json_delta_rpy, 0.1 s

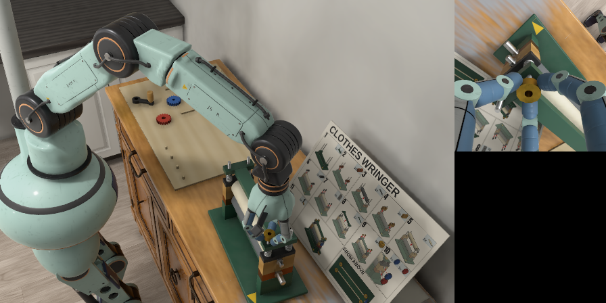R 329 -515 225, 0 0 -100, -21 98 0, 20, tips 0 -18 146, 14 9 145, -17 9 146. Base. Camera -50 -1070 1061, 33 67 -67, 90 -44 1

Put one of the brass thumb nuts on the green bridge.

{"arm": {"position": {"x": -1.0, "y": 0.1, "z": -4.6}, "rotation": {"roll": -0.3, "pitch": 0.1, "yaw": -1.0}, "grip": 0.03, "thumb": {"thumb_x": -1.0, "thumb_y": 3.0, "thumb_z": -2.5}, "index": {"index_x": -3.0, "index_y": -1.6, "index_z": -1.5}, "middle": {"middle_x": 3.6, "middle_y": -1.8, "middle_z": -2.8}}}
